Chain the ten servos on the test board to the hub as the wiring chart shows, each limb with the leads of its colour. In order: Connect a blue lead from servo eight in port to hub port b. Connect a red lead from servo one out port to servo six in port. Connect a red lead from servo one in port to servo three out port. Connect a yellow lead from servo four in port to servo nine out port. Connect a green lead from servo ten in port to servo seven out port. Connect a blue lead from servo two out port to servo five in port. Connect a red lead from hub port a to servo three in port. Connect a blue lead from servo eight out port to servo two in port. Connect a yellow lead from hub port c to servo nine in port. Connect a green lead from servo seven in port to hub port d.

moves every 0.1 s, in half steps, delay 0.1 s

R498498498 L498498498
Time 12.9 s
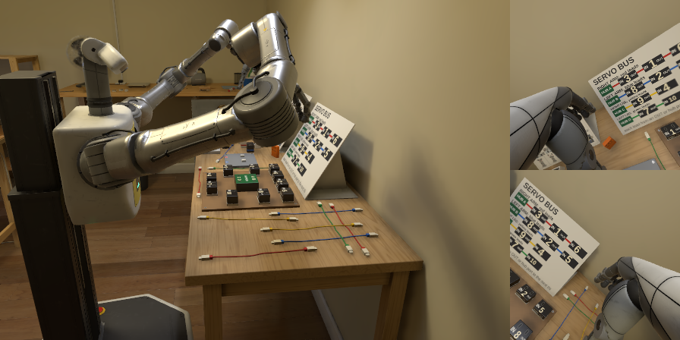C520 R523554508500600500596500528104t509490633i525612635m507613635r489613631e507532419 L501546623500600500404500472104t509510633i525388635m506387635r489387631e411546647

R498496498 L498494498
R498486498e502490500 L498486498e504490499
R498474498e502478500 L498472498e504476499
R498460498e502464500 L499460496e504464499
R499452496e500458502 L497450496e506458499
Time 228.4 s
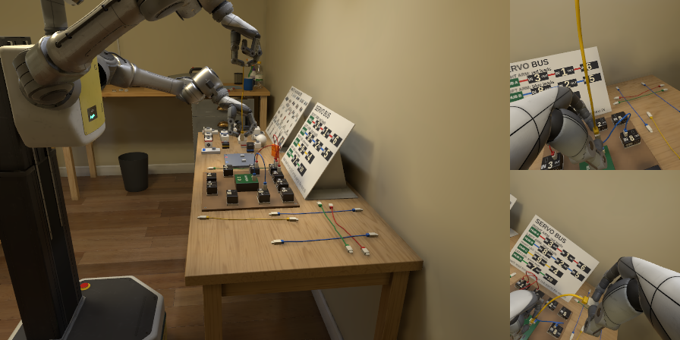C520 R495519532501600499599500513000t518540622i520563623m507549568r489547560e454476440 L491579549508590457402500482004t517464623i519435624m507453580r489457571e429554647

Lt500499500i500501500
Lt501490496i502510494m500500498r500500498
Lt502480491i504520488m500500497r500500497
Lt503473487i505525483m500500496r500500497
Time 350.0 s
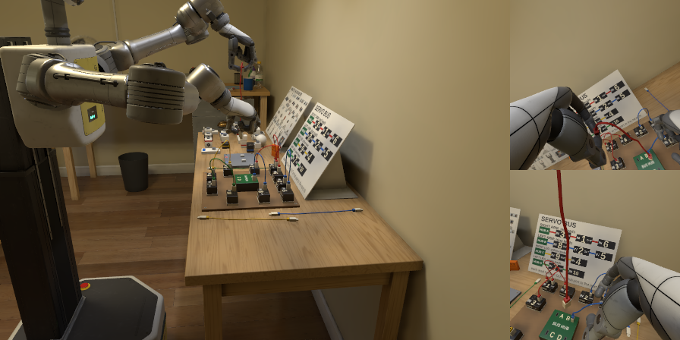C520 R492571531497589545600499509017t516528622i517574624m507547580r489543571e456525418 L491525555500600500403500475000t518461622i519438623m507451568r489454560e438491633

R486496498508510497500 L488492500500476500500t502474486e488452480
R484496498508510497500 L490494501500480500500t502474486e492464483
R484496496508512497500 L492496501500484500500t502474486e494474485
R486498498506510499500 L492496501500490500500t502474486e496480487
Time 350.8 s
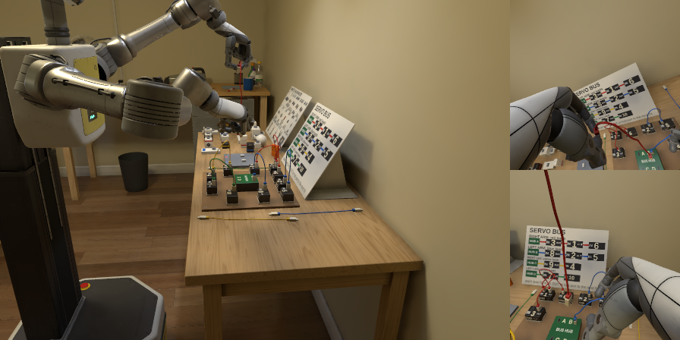C520 R488570530507584553600495494017t516528622i517574624m507547580r489543571e454531416 L488524555500600500411500454000t518461622i519438623m507451568r489454560e434477628

R496498499 Lt502474486
R496498499500502500500 Lt502474486
Lt502474486
R498498502 Lt502474486
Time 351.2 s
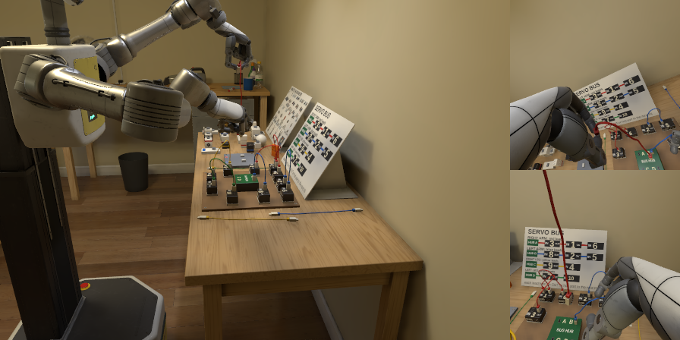C520 R487570530508584554600495493017t516528622i517574624m507547580r489543571e454532416 L488524555500600500411500454000t518461622i519438623m507451568r489454560e434477628

Lt502474486
Lt502474486
Lt502474486
Lt502474486
Lt502474486
Lt502474486
R499500504 Lt502474486
R502502512498498498500 Lt502474486
R505508523498496498500 Lt502474486
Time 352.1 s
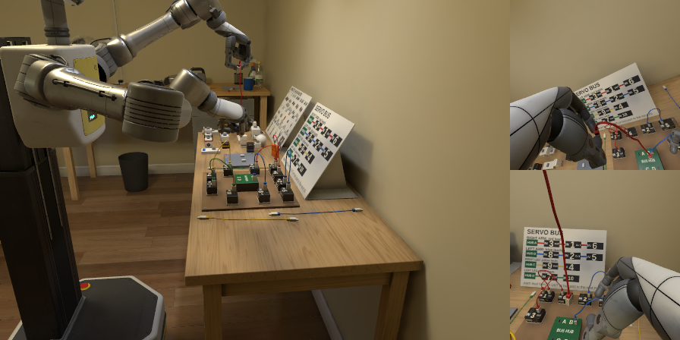C520 R487571531508584554600495492017t516528622i517574624m507547580r489543571e454532416 L488524555500600500411500454000t518461622i519438623m507451568r489454560e434477628

R509514538498496498500 Lt502474486
R510518546496496497500 Lt502474486
R510514548e525514544 Lt502474486
R505508541498498498500e521506541 Lt502474486
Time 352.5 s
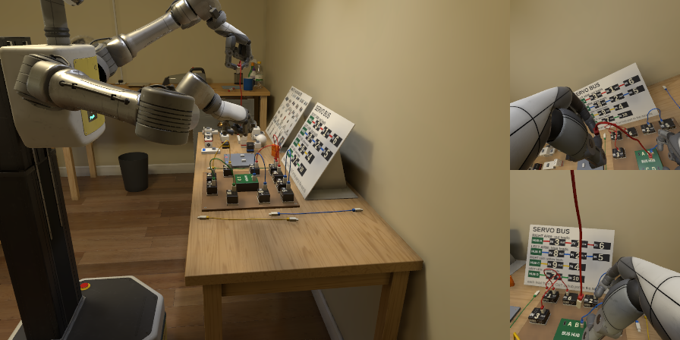C520 R490574538508585553600494495017t516528622i517574624m507547580r489543571e458535423 L488524555500600500411500454000t518461622i519438623m507451568r489454560e434477628

R500504528 Lt502474486
R498502518 Lt502474486
Lt502474486
Lt502474486
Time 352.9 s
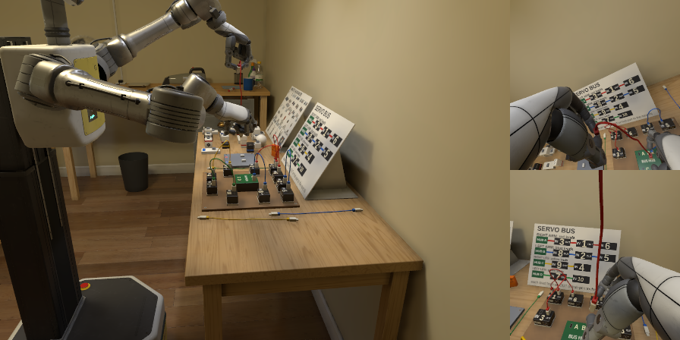C520 R490575544508585552600493496017t516528622i517574624m507547580r489543571e461536429 L488524555500600500411500454000t518461622i519438623m507451568r489454560e434477628

Lt502474486
Lt502474486
Rt500503500i500497500 Lt502474486
Rt501505500i501495500 Lt501474486
Ri501495500 Lt501474486
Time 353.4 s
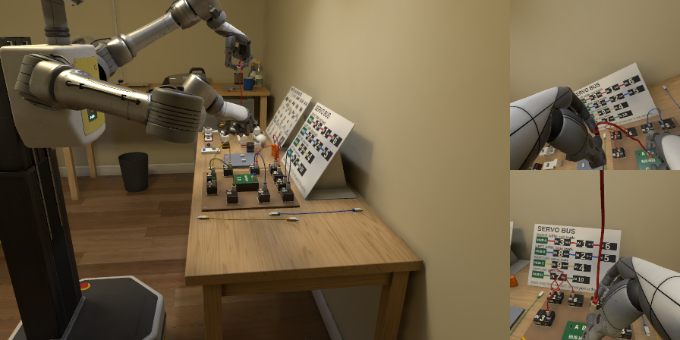C520 R490575544508585552600493496013t516530622i518571624m507547580r489543571e461536429 L488524555500600500411500454000t518461622i519438623m507451568r489454560e434477628

Rt501505500i501495500 Lt501474486
Rt501505500i500495500 Lt501474486
Rt501505500i500495500 Lt501474486
Rt501505500i501495500 Lt501474486
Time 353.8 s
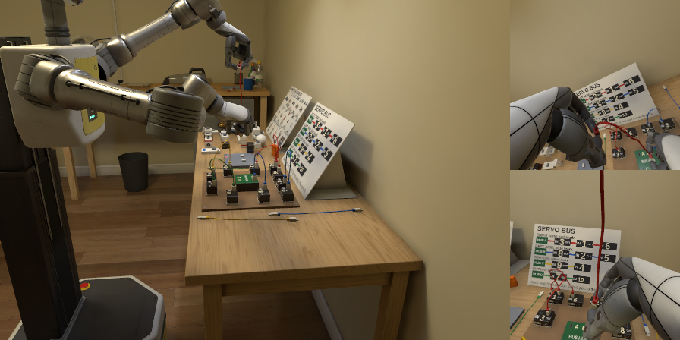C520 R490575544508585552600493496005t517536622i518566624m507547580r489543571e461536429 L488524555500600500411500454000t518461622i519438623m507451568r489454560e434477628

Rt501504500i501495500 Lt501474486
Rt500503499i500497498 Lt501474486
Rt501513495i502487493m500500498r500501498 Lt501474486
Rt502523489i504478486m500500496r500500497 Lt501474486
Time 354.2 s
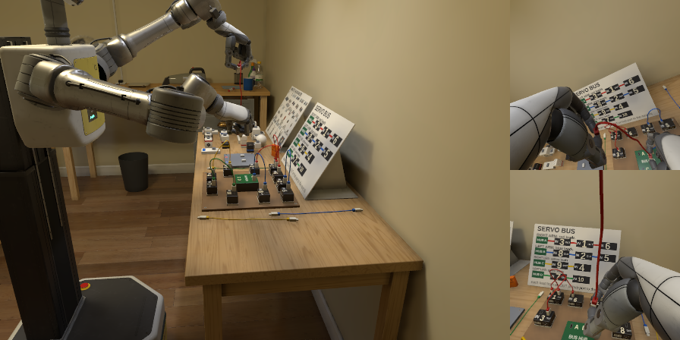C520 R490575544508585552600493496001t518538622i519563624m507547580r489543571e461536429 L488524555500600500411500454000t518461622i519438623m507451568r489454560e434477628

Rt503526487i505476484r500500497 Lt501474486
Rt503527487i505476484m500500497r500500497 Lt501474486
Rt503526487m500500497r500500497 Lt501474486
Rt503526487m500500497r500500497 Lt501474486
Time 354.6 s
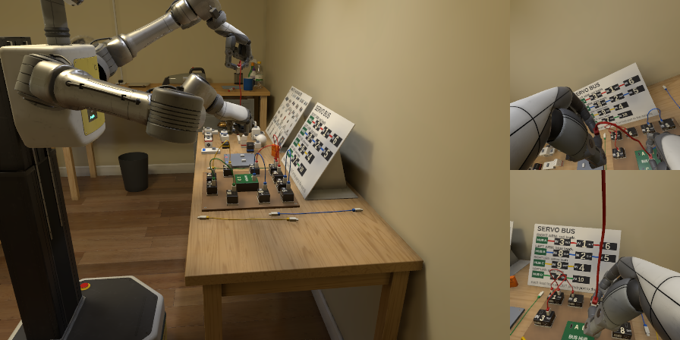C520 R490575544508585552600493496000t518539622i519562623m507547575r489544567e461536429 L488524555500600500411500454000t518461622i519438623m507451568r489454560e434477628

Rt503527487i505476485m500500497r500501497 Lt501474486
Rt503527487m500500497r500501497 Lt501474486
R498500502t503527487m500500497r500501497 L499502504t501474486
R499500506500498500500t503527487m500500497r500501497 L501508510498502500500t501474486
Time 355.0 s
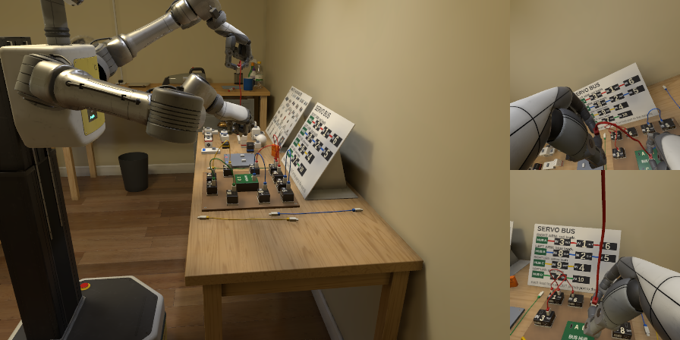C520 R490575544508585552600493496000t518539622i519562623m507547571r489545563e461536429 L488524555500600500411500454000t518461622i519438623m507451568r489454560e434477628

R505502511498498502500t503527487m500501498 L505520523494504497500t501474486
R510502519496496503500t503527487m500501498r500501499 L511536542488508496500t501474486
R511504528496496503500t503527487r500501499 L517554559482510496500t501474486
R514506534494494503500t503526487 L521566571481512493500t501474486
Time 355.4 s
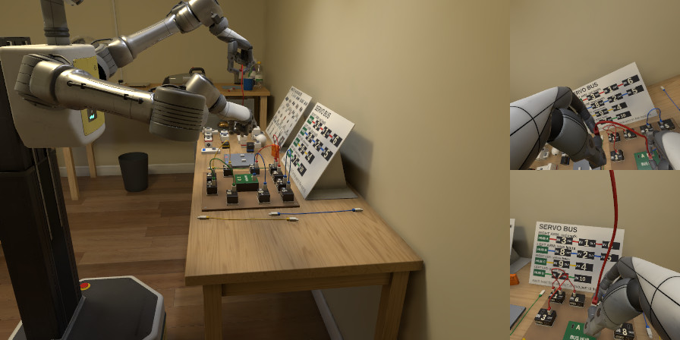C520 R492576546505586551600495498000t518539622i519562623m507548568r489546561e462536431 L490529560502600494409499458000t518461622i519438623m507451568r489454560e433481634

R515508536494494503500t503526487 L524574578479514493500t501474486
R520508535492494503500t503526487 L524576580477516493500t501474486
R518508535494494503500t503527487e515486540 L524576580477516493500t501474486e438574587
R518508535494494503500t503527487 L524576578477516491500t501474486e436568576
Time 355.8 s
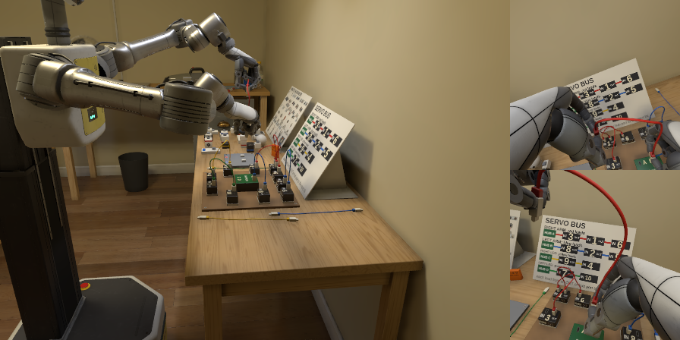C520 R496578553501588547600497503000t518539622i519562623m507548568r489546560e465535438 L496544575504598479406497467000t518461622i519438623m507451568r489454560e425496652

R518510533494494503500t503527487 L524576576477514491500t501474486
R516518530494494503500t503526487 L523576572479514493500t501474486
R513530524494496503500t503526486 L520578561483512494500t501474486
R510550517t503526487 L516578544487508494500t501474486
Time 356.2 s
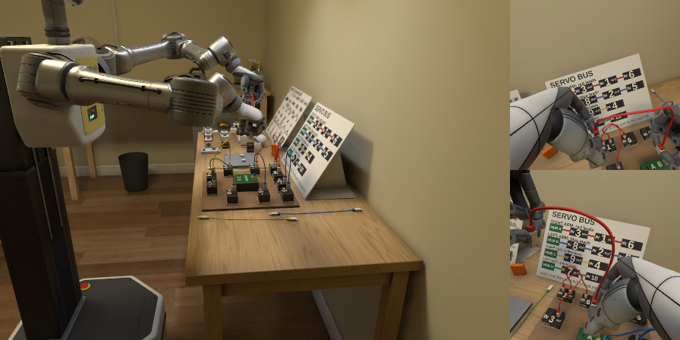C520 R499582560497591542600501507000t518539622i519562623m507548568r489546560e468533446 L501560590505594465403497478000t518461622i519438623m507451568r489454560e412509666

R505568511498498502500t503527487 L511578528490504497500t501474486
R501586504t503527487e494558513 L505576511494502497500t501474486
R498594500t503527487e491562509 L500568502t501474486
R498588498t503526487e489562509 L498554498t501474486
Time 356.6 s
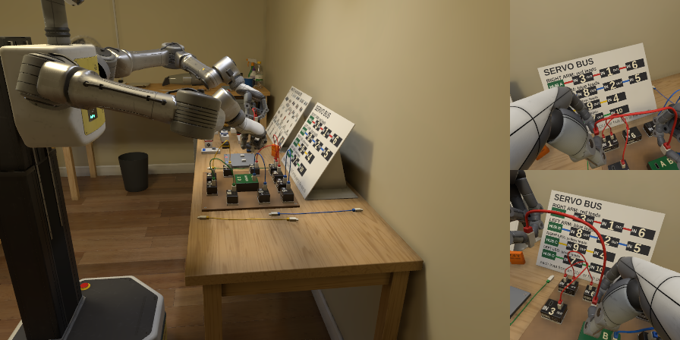C520 R501597563495591540600502508000t518539622i519563623m507548568r489546560e468541451 L503576595506591460402498481000t518461622i519438623m507451568r489454560e408519670

R498574498t503526486e487556504 L498536498t501474486
R498556498t503527487e489542505 L498518498t501474486
R497540496t503527487e492530503 L498506500t501474486
R496524497t503527487e495520505 Lt501474486
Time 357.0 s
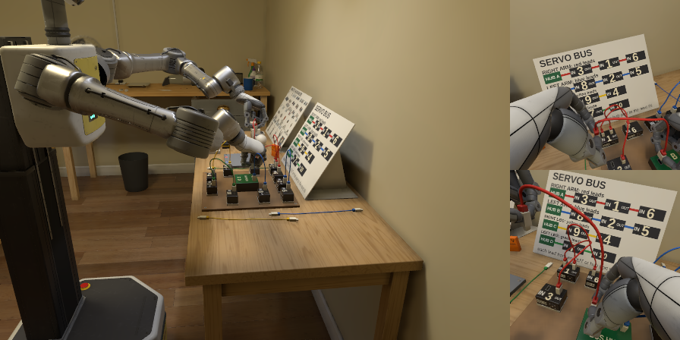C520 R501611563495591540600502508000t518539622i519563623m507548568r489546560e466551452 L503583595506591459402499481000t518461622i519438623m507451568r489454560e408525670

R498512498t503527486 Lt501474486
Rt503526486 L498498498t501474486
R498498498t503526486 Lt501474486
R498498498t503527486 Lt501474486
Rt503527486 Lt501474486
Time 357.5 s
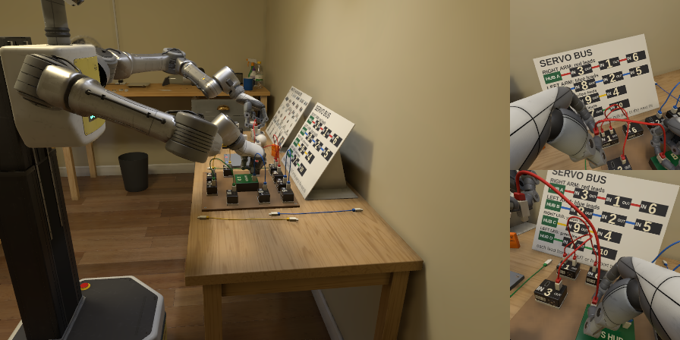C520 R500614562495591541600502508000t518539622i519563623m507548568r489546560e465554452 L503583595507591459402499481000t518461622i519438623m507451568r489454560e408525670

Rt503527486 Lt501474486
Rt503527486 Lt501474486
Rt503527486 L499498496t500474486
R499498496t503527486 Lt500474486
Rt503527486 Lt500474486
Rt503527486 Lt500474486
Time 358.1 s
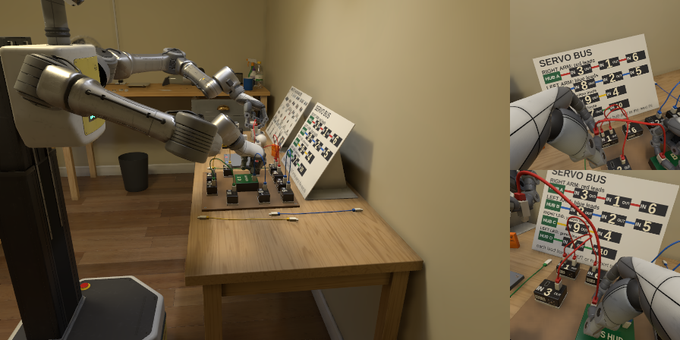C520 R501614562495591541600502508000t518539622i519563623m507548568r489546560e465554452 L503583595507591459402499481000t518461622i519438623m507451568r489454560e408525670

Rt503527486 Lt500474486
Rt503527486 Lt500474486
R499506496500504500500t503527486 Lt500474486
R499514494500506500500t503527486 Lt500474486
R499516494t503527486 Lt500474486
R499510496t503527486 Lt500474486
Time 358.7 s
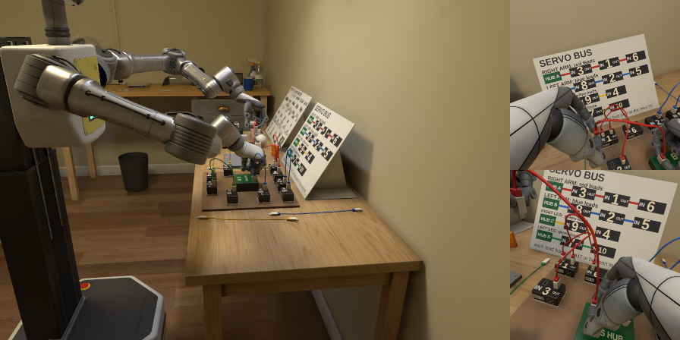C520 R501615562496591541600502506000t518539622i519563623m507548568r489546560e464555452 L503583595507591459402499481000t518461622i519438623m507451568r489454560e408525670

R498508498500502500500t503527486 Lt500474486
R498512498t503527486 L498498498t500474486
R498514498t503527486i505476485 Lt500474486
R498514498500500500500t503526487 Lt500474486
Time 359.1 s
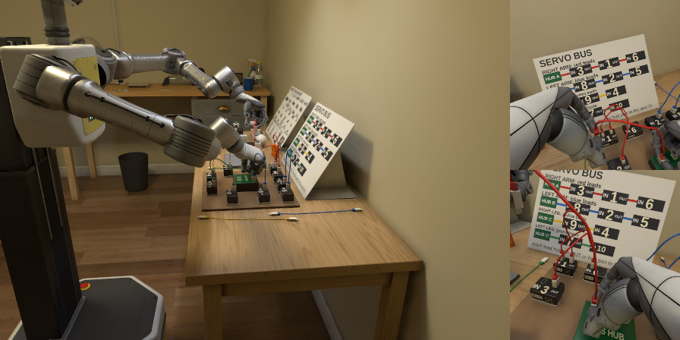C520 R501617562496591541600502505000t518539622i519563623m507548568r489546560e464557452 L503583595507591459402499481000t518461622i519438623m507451568r489454560e408525670

R498514498t503526487 Lt500474486
R498514498t503527487 Lt500474486
R498516498t504527487 Lt500474486
R498512498t504527487 Lt500474486
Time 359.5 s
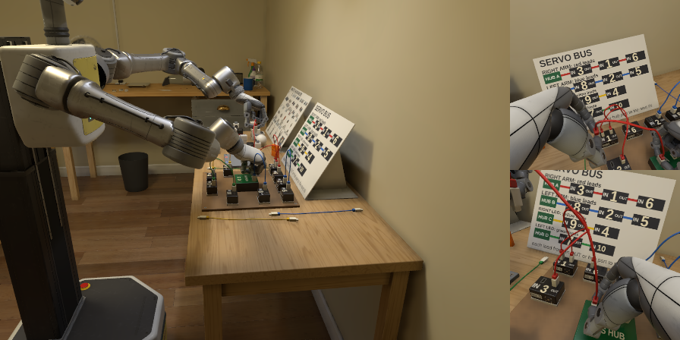C520 R501618562497591541600501505000t518539622i519563623m507548568r489546560e464558452 L503583595507591459402499481000t518461622i519438623m507451568r489454560e408525670

R498512498t504527487 Lt500474486
R498514498t504527487 Lt500474486
R498516498t504527487 Lt500474486
Rt504527487 Lt500474486
Rt504527487i505476486 Lt500474486
Rt504527487 Lt500474486
